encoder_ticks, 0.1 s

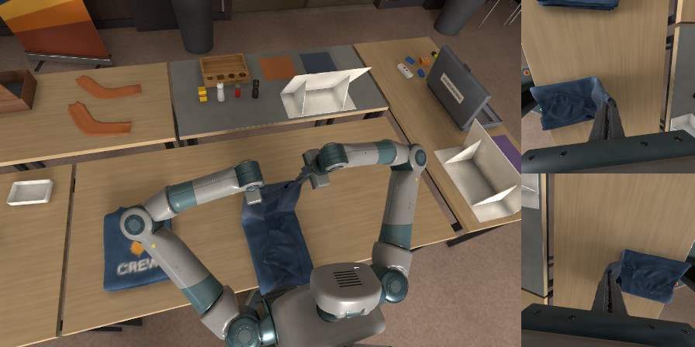R joints 111 33 -72 118 -74 99 -2, 497 -95 325, 24 12 -96, -97 -1 -24, 4. L joints 111 34 -71 119 -73 100 -1, 494 103 327, 24 -12 -96, 97 1 24, 4. Torso joints 585. Base. Camera 68 255 1253, 46 -20 -86, -28 -96 7
3315,2425,1228,3395,1209,3173,2027,4,3308,2432,1244,3399,1214,3189,2039,4,585,0,0,2048

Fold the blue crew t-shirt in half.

3309,2422,1224,3372,1194,3175,2005,0,3302,2430,1240,3378,1196,3191,2017,6,585,-10,0,2048
